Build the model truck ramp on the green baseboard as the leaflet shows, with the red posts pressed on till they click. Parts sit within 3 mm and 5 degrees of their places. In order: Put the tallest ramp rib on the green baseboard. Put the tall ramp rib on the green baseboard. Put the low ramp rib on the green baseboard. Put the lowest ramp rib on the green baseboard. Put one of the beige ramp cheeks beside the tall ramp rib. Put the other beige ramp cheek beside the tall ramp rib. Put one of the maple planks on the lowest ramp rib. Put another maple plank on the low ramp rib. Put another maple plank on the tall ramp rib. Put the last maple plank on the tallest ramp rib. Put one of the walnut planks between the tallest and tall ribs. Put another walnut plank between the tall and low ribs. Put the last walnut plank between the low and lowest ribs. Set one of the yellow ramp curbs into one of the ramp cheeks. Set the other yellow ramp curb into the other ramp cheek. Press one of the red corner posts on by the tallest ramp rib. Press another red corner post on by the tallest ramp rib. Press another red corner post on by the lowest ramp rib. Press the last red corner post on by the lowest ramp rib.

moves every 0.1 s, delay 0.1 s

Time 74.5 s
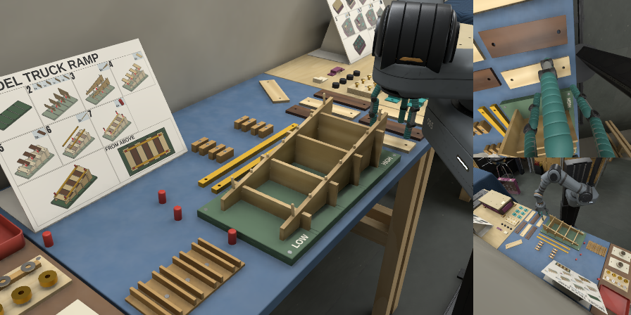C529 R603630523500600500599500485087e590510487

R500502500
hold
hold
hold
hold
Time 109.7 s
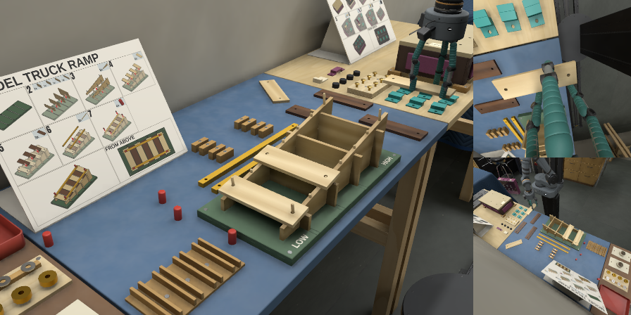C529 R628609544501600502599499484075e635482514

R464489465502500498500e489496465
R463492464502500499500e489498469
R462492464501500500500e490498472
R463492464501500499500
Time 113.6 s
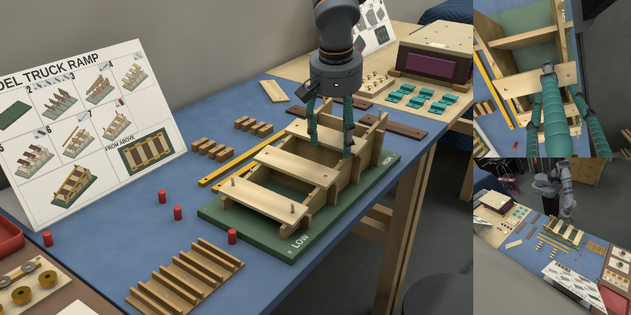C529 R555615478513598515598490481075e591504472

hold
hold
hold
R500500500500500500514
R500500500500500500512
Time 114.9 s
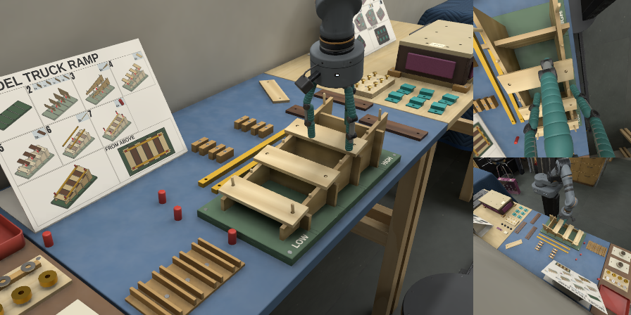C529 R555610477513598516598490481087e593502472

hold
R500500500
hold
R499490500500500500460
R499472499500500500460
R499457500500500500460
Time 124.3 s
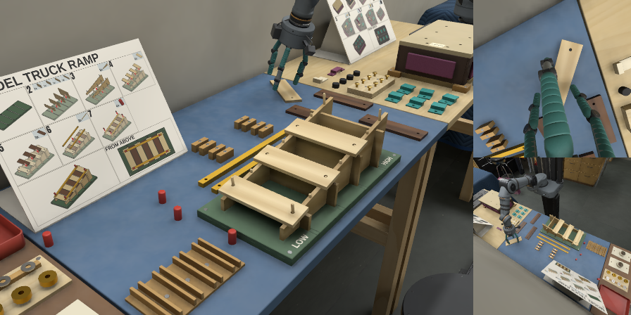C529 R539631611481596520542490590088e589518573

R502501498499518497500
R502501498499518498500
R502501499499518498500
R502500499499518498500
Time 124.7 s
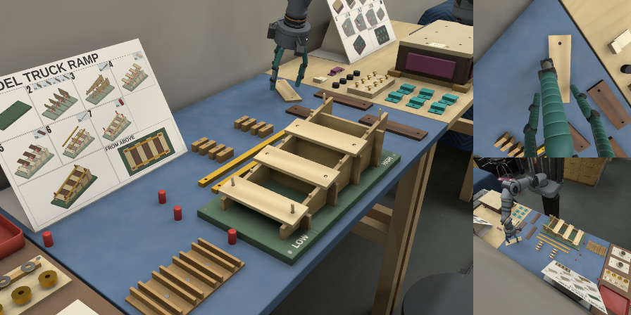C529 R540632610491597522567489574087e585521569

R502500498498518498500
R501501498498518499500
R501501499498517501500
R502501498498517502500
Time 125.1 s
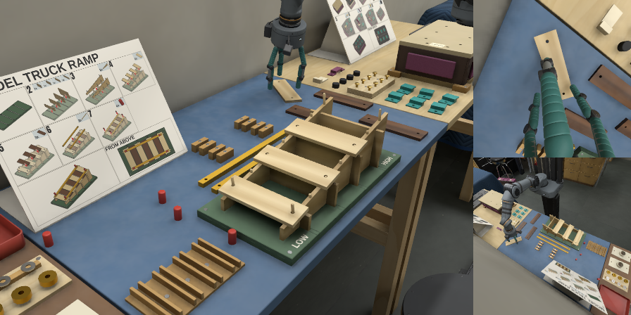C529 R541632609498598520584491553087e583524568

R502500499498518502500
R501501498498518501500
R501501498498517501500
R501501498498517501500
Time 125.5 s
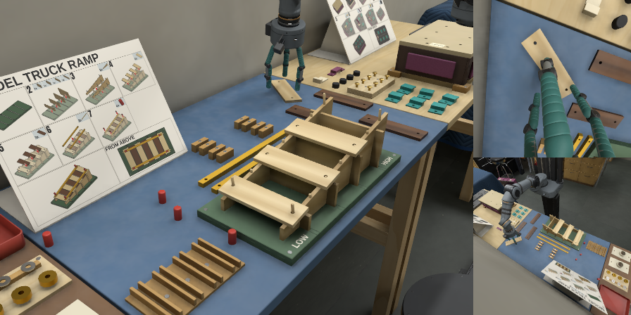C529 R541632608501598517596494528087e582526568

R502500499497517502500
R501500498497518502500
R502501498498518502500
R501501498498517501500
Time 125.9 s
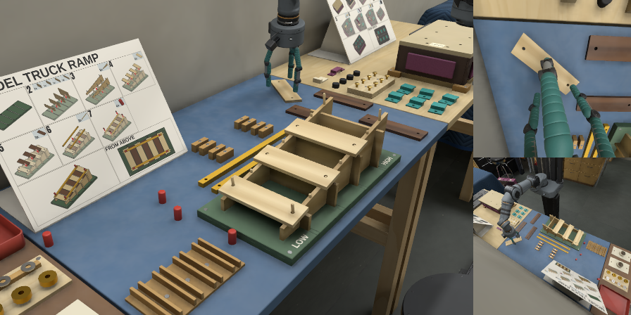C529 R542632608502599514600497505087e582528569

R501501498498517501500
R501501498498518502500
R501501498498518502500
R501500499497517501500
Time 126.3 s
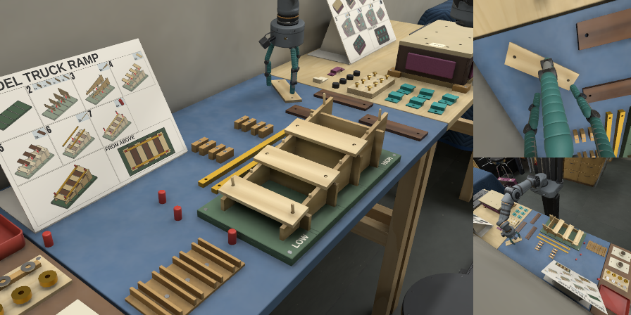C529 R543633607503600509597499474088e583530570

R501500499497517501500
R502501499498518502500
R501501498498518502500
R501500497498517502500
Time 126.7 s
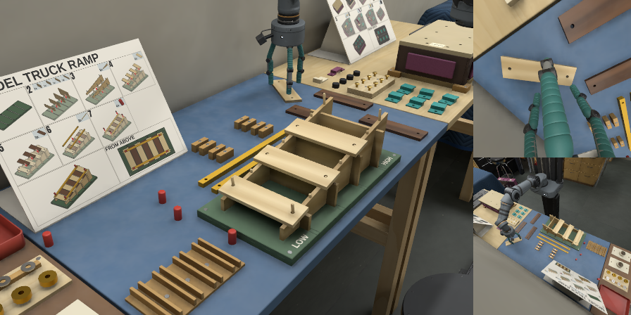C529 R543633606503600505588500452087e583531571

R501501498498517501500
R501501498498516501500
R501501499498514501500
R501500499498510501500
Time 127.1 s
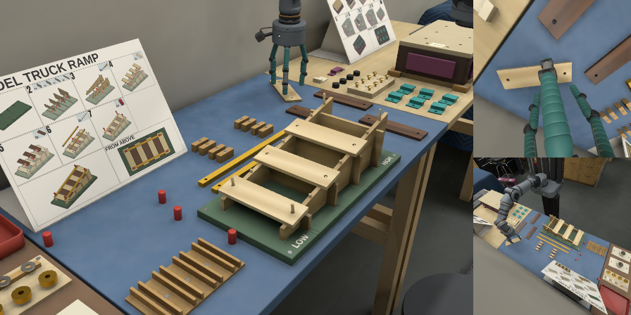C529 R544633605502600502573500431088e584531571

R500500499499506501500
R500500500500504501500
R500500500500503500500
hold
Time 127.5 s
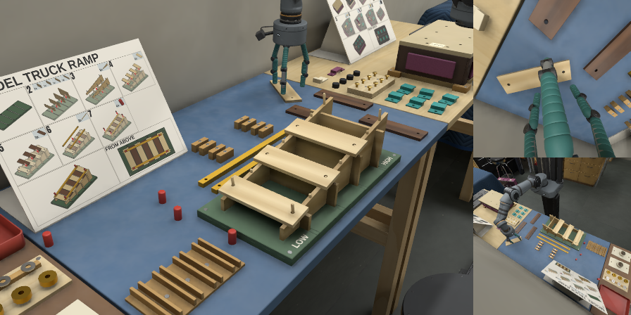C529 R544633605501600500565500424087e584531572

hold
hold
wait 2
R498505502
R496511503500499500500
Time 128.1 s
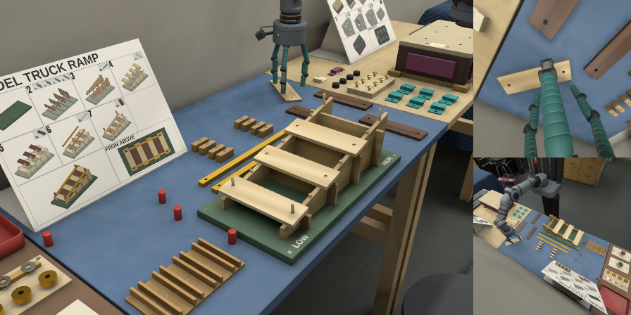C529 R543634605501600500565500424087e584533572

R497512503
R498510502
R499509500
R500508500500500501500
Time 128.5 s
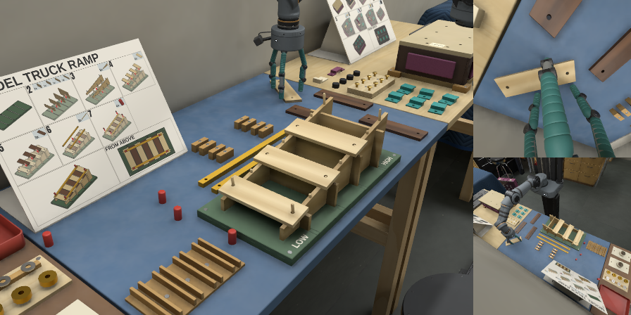C529 R543639606501600500566499425087e583538573

hold
R500502500
hold
hold
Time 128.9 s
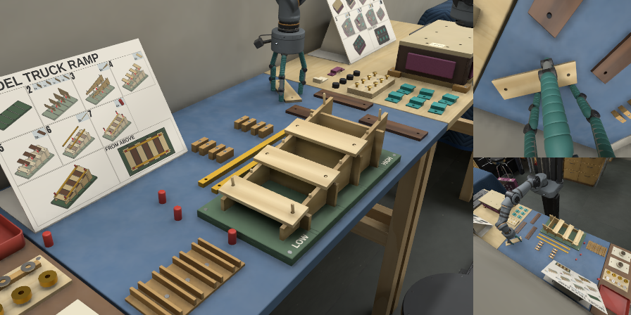C529 R543640606500600500566500425088e584539573

R500500500500500500460
R500500500500500500460
R500500500500500500460
R500500500500500500460
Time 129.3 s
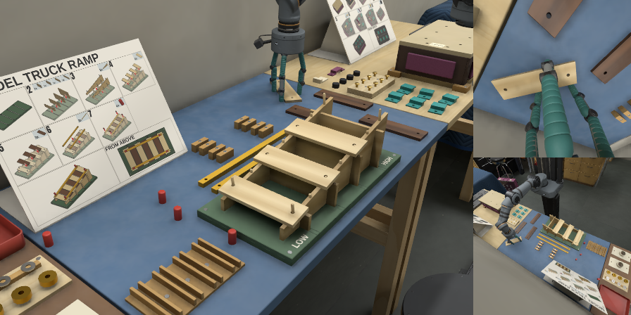C529 R543640606500600500566500425077e584538573

R500500500500500500490
R500500500500500500490
R500500500500500500490
hold
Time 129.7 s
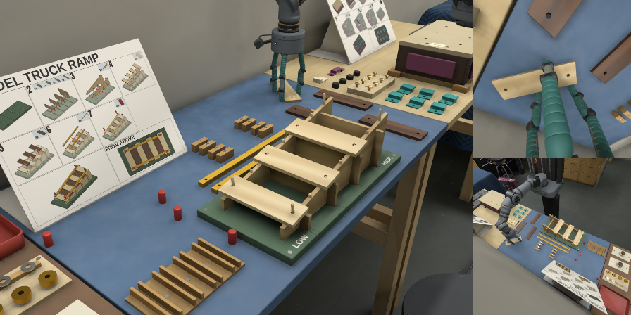C529 R543640606500600500566500425075e584538573

R500498500
R500490500
R500482500
R500482500
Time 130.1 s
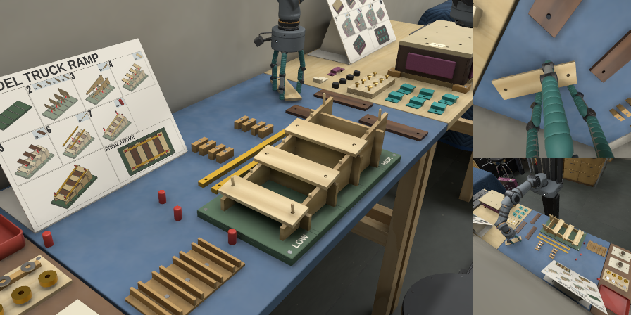C529 R542637606500600500566500425075e584537573

R500487500
R500493500
hold
hold
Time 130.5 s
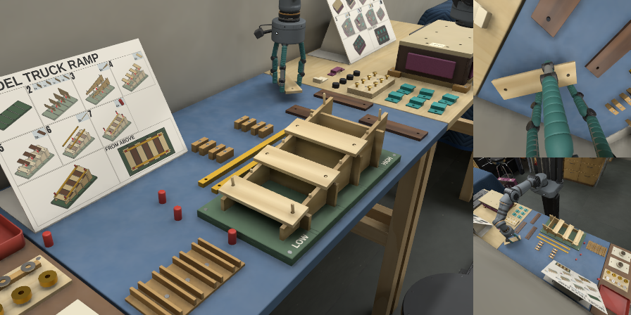C529 R543632606500600500566500425075e584533573

hold
R500481498
R502463493500499500500
R506456481500497499500
R510461469501495498500e503458471
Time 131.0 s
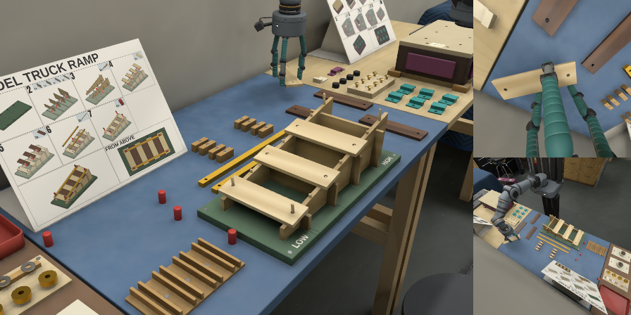C529 R543622604500600500567500425075e586520569

R513472459501493497500e503460464
R515483451501491496500e503465463
R516488448501490496500
R516490449501491496500
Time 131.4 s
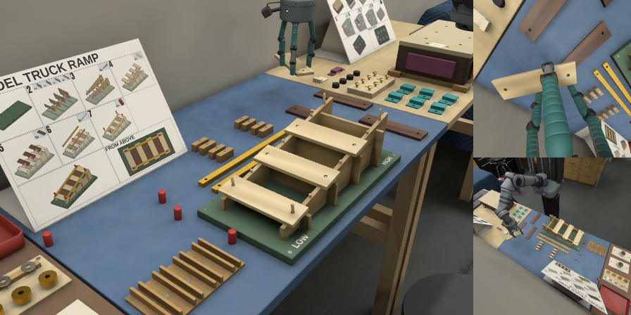C529 R548611586502600502575500434075e588503552

R516490448501491496500
R515491448501491496500
R516491448501491496500
R516491449501491497500
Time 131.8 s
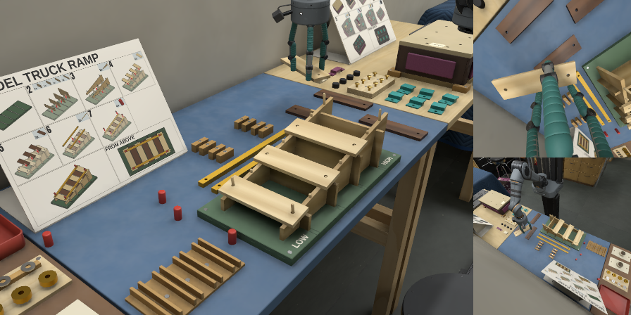C529 R553607566505600505582498443075e590495540

R515490449501491497500
R515490449501491496500
R515490448501491496500
R515491448501491497500
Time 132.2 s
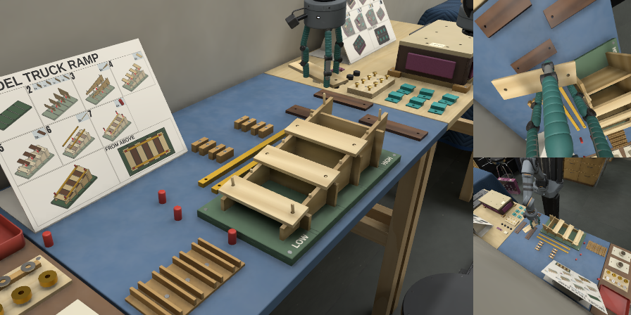C529 R559603544509599508589496455075e594488523

R516491449501491497500
R516490449501491497500
R515490450501491497500
R514492450501491497500
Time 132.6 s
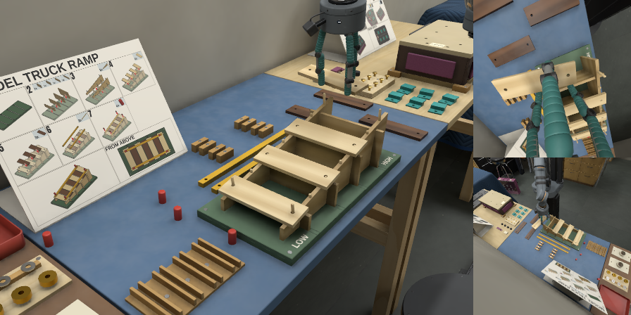C529 R566598521511599512594493468075e600483506

R514496454501492497500
R513501460501493497500
R510509476500495498500
R506514491
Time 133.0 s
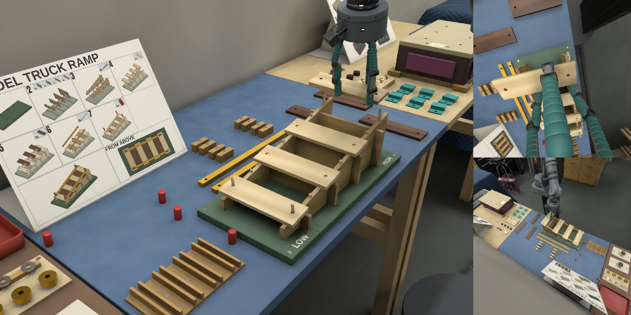C529 R571596501513598515597490480075e604482493

R502510500
hold
hold
R500500500
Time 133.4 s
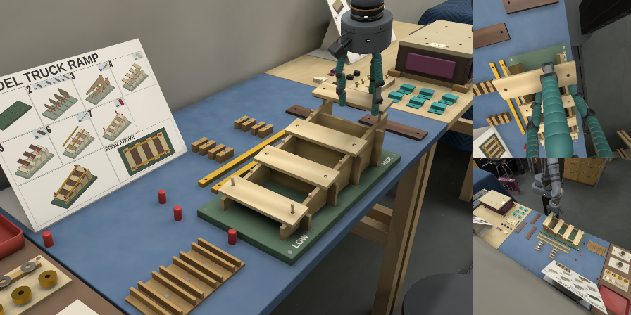C529 R573600498514598515598489481075e602483491

hold
hold
hold
hold
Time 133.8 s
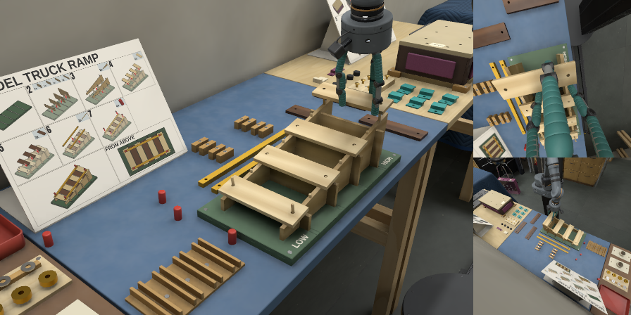C529 R573600498513598515598489482075e602483491

R500501500
R499503501
R500505502
R500506501
R501505501
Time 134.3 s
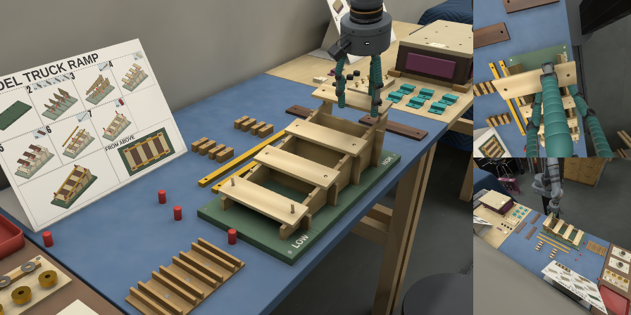C529 R573602499514598515598489481075e601484491

R501504501
R500502500
hold
hold
hold
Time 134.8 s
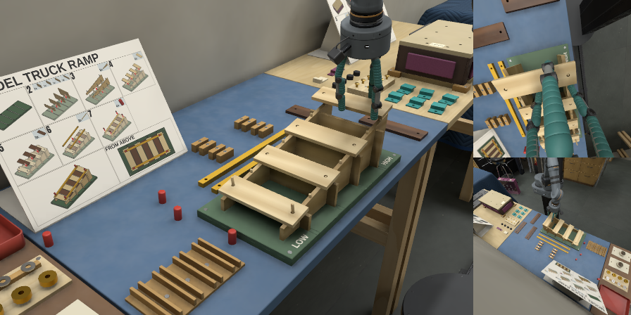C529 R573604499514598515598489481075e600484491

R500504501
R501509501
R502511502
R502510501
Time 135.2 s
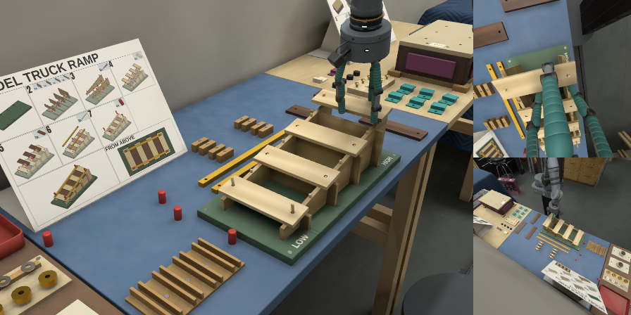C529 R573607499514598515598489481075e598485491

R501508501
R501506501
R500503501
R500501500
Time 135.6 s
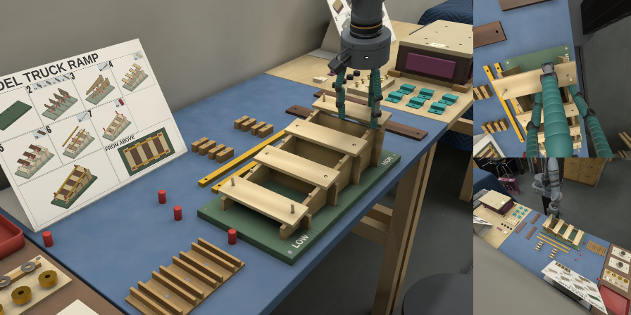C529 R574609500513598515598490481075e596487491

hold
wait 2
R500501500500500500514
R500501500500500500512
hold
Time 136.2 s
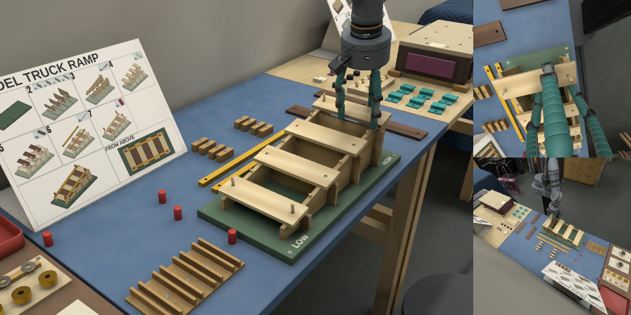C529 R574610500513598515598490481078e596487491

hold
R500497500
R498481498
R497467499
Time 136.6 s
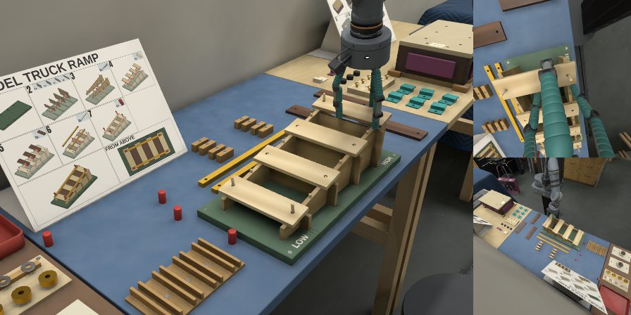C529 R574608500513598515598490481087e597486491

R501471515499500500500
R506485534498500501500
R508501546498500502500
R509511548498500502500
